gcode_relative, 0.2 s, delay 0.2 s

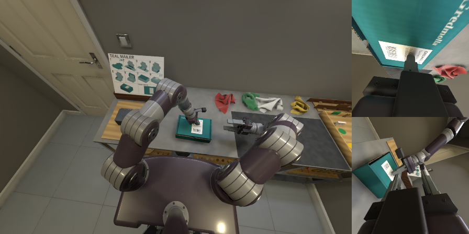R 393 -270 202, 6 100 0, 14 -1 99, 56. L 448 -106 92, 0 -47 -88, 100 -6 4, 0. Base. Head 6 58. Camera 11 5 856, 53 6 -85, 10 -99 0

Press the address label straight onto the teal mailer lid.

T1 G91 G1 X-0.3 Y0.1 Z0.2
T2 G91 G1 X-18.0 Y0.8 Z-1.0
